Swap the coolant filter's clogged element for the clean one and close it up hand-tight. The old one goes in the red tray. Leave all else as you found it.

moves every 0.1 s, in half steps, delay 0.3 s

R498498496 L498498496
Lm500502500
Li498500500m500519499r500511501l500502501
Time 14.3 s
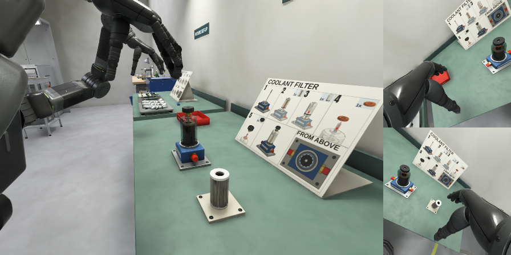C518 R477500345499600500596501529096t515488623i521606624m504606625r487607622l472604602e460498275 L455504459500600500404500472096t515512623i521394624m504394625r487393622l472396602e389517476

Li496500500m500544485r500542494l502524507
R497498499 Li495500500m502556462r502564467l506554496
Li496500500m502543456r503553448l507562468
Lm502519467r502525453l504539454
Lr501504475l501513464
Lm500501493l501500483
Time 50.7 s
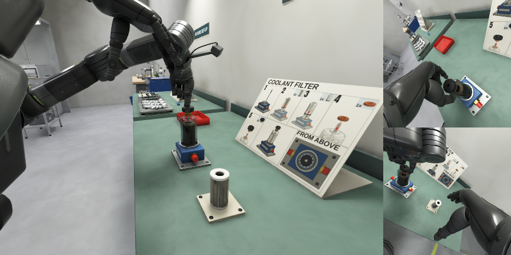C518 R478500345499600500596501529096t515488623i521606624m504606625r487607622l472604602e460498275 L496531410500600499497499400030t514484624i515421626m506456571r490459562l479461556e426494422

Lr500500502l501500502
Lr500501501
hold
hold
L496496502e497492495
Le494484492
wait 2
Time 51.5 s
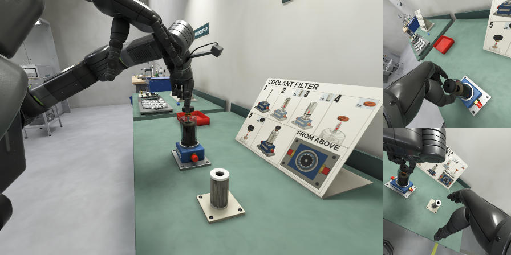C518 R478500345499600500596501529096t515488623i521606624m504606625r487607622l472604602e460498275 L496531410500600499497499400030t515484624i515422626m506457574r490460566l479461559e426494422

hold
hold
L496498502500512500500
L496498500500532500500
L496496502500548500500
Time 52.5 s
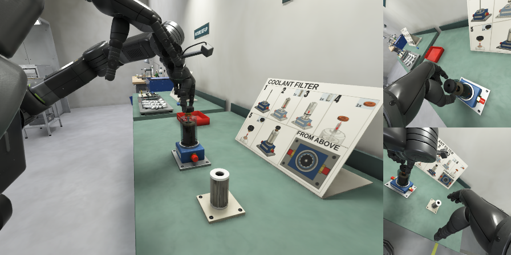C518 R477500345499600500596501529096t515488623i521606624m504606625r487607622l472604602e460498275 L496531410499600500464500407030t515484624i515422626m506457574r490460566l479461559e422490429

L498498501500566500500
L497498499500566500500
L497498499500568500500
L496498502498568501500
L496498502497566499500
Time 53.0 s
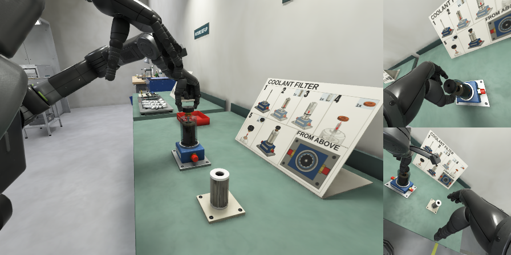C518 R477500345499600500596501529096t515488623i521606624m504606625r487607622l472604602e460498275 L497531410499600500419499441030t515484624i515422626m506457574r490460566l479461559e416492443

L498496501499566498500
L497498499500568500500
L497498499500568500500
L498498501498566501500
L498498501500566500500
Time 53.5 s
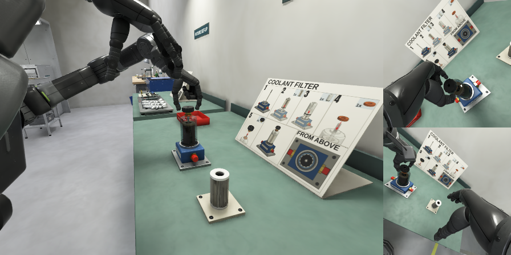C518 R477500345499600500596501529096t515488623i521606624m504606625r487607622l472604602e460498275 L497531410499600501400499495030t515484624i515422626m506457574r490460566l479461559e411499454

L500498500500564500500
L499498498499544498500
L499498498499520498500
hold
hold
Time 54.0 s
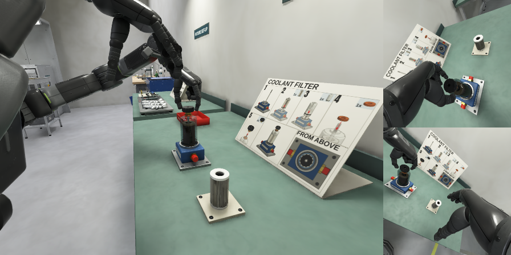C518 R477500345499600500596501529096t515488623i521606624m504606625r487607622l472604602e460498275 L497531410499600501413498549030t515484624i515422626m506457574r490460566l479461559e412508457

L496498500
hold
L497498499
hold
hold
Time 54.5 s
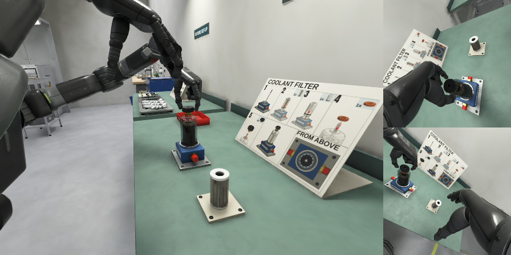C518 R477500345499600500596501529096t515488623i521606624m504606625r487607622l472604602e460498275 L497531410499600501415499553030t515484624i515422626m506457574r490460566l479461559e412509457

Lt500495500i500506500
hold
Li500507500
Lt500496500i500507500
Lt501498500i501505499
Lt501494499i501509498m500500498r500499498l500500499
Lt501489498i502513497m500500497r500500497l500500497
hold
Lt501488498i502514497m500500497r500500497
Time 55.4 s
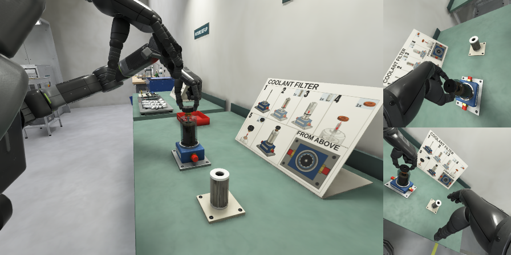C518 R478500345499600500596501529096t515488623i521606624m504606625r487607622l472604602e460498275 L497531410499600501415499553023t515480624i515428626m506457574r490460566l479461559e412509457

Lm500500497r500500497l501499498
Lm500500497l501499498
Lm500500497r500500497l501499498
Lm500500497l500500498
hold
Lm500500497r500499497l500500498
hold
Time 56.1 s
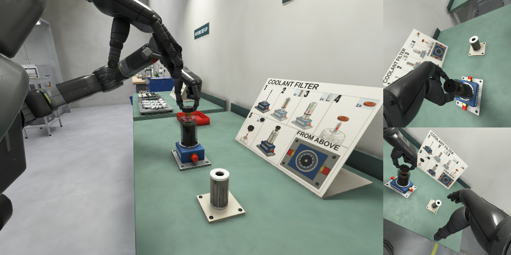C518 R478500345499600500596501529096t515488623i521606624m504606625r487607622l472604602e460498275 L497531410499600501415499552022t515479624i515429626m507457568r490460560l479460555e412509457

hold
L497496499500488500500m500499498r499499499l500499499
L497496499500464500500
L496496500500442500500
L496498500500434500500i501513497r500498499l500499499
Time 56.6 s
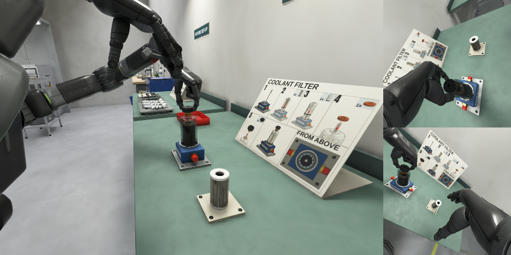C518 R478500345499600500596501529096t515488623i521606624m504606625r487607622l472604602e460498275 L497531410499600501415499552022t515479624i515429626m507456564r490459557l479459552e412509457

L497496499500432500500
L497496499500432500500
L497496499502432499500
L497496499502432499500
L499496498500432500500
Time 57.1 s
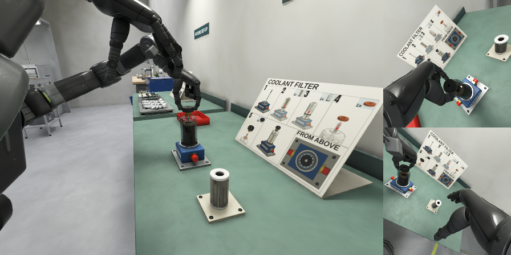C518 R477500345499600500596501529096t515488623i521606624m504606625r487607622l472604602e460498275 L497531410499600500400499505022t514479624i515429626m507456563r490457556l478458551e411504457

L499496498500432500500
L497496499500432500500
L497496499500430500500
L497496499500442500500
hold
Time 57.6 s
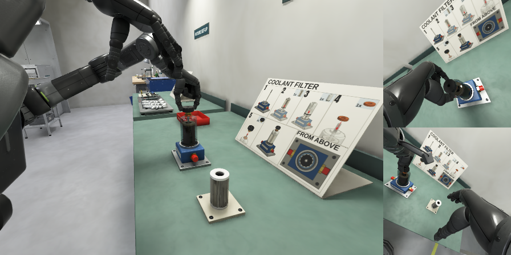C518 R477500345499600500596501529096t515488623i521606624m504606625r487607622l472604602e460498275 L497531410499600500414499449022t514480624i515429626m507456563r490457556l478458551e415498449

L497496499502490499500
Lt504488498m500499500
hold
L497498499
hold
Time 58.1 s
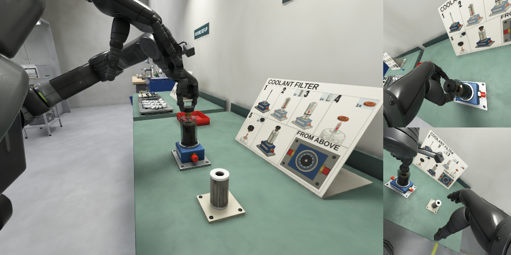C518 R478500345499600500596501529096t515488623i521606624m504606625r487607622l472604602e460498275 L496531410500600500435500424022t514480624i515429626m507455563r490457556l478458551e419496441

L498496501
hold
hold
L499494498
L497492499
hold
L497498499
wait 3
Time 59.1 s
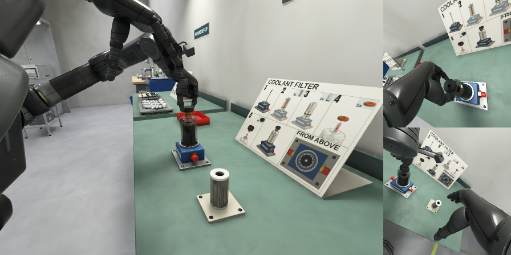C518 R478500345499600500596501529096t515488623i521606624m504606625r487607622l472604602e460498275 L496531411499600500435499424023t515480624i515429626m507455563r490457556l478458551e419496441

hold
hold
hold
hold
hold
Lt501488498
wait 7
Lt501494499i501507499
Lt500501500i500501500
Li500499500
Lt500502500i500498500
Lt500502500i500498500
Lt500503500i500498500
Lt500504500i500495500m500501504r500502504l501502502
Lt500502500m500502507r500501503l500501502
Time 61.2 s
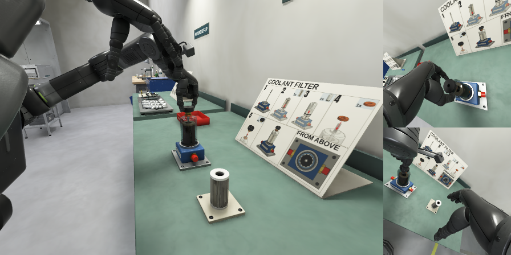C518 R477500345499600500596501529096t515488623i521606624m504606625r487607622l472604602e460498275 L496531410500600500435500424027t514482624i515426626m507455563r490457556l478458551e419496441

Lt501501500m500502507r500502507l500501504
Lm500501507r500500504l500501503
Li501500500r500500504l501503504
Li500501500m500500503r500500502l501502503
Lr500500502l501501504
Lm500500501r500500502
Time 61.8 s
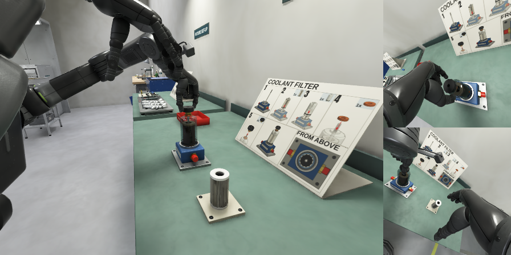C518 R478500345499600500596501529096t515488623i521606624m504606625r487607622l472604602e460498275 L496531410500600500435500424031t515485624i515421626m507457572r490459562l478460555e419496441

Lr500500502
Lr500501501
Lt500497500i500504500r500501501
Lt500495500i500506500
Lt500495500i500507500
Lt500495500i500507500
Lt500499500i500502500
